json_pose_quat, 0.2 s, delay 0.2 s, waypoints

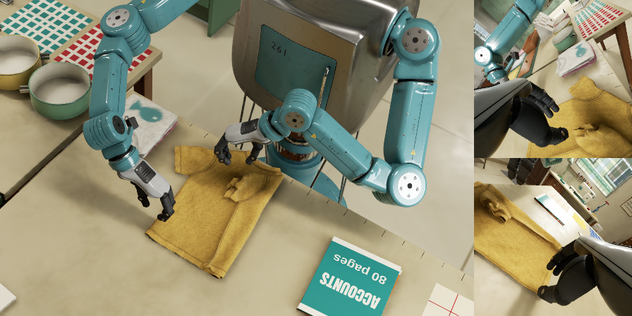R 575 -79 851, 0 5 -100, -1 100 5, 32, tips 15 24 124, 22 70 126, 4 70 125. L 392 16 914, 0 0 -100, -44 90 0, 31, tips 15 -24 125, 21 -70 126, 4 -70 125. Base. Camera 1328 478 2166, -57 -29 -77, -54 84 9
{"right": {"position": [0.575, -0.079, 0.851], "rotation": [0.000, 0.003, -1.000, -0.027], "gripper": 0.032, "thumb": [0.015, 0.024, 0.124], "index": [0.022, 0.070, 0.126], "middle": [0.004, 0.070, 0.125]}, "left": {"position": [0.392, 0.016, 0.914], "rotation": [0.002, 0.228, -0.974, -0.001], "gripper": 0.031, "thumb": [0.015, -0.024, 0.125], "index": [0.021, -0.070, 0.126], "middle": [0.004, -0.070, 0.125]}, "base": [0.000, 0.000, 0.000]}

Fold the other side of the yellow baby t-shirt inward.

{"right": {"position": [0.578, -0.080, 0.849], "rotation": [0.001, 0.007, -1.000, -0.029], "thumb": [0.015, 0.023, 0.125], "index": [0.021, 0.070, 0.126]}, "left": {"position": [0.383, -0.062, 0.894], "rotation": [0.000, 0.293, -0.956, 0.000], "gripper": 0.032, "thumb": [0.015, -0.023, 0.125]}, "base": [0.000, -0.001, 0.000]}
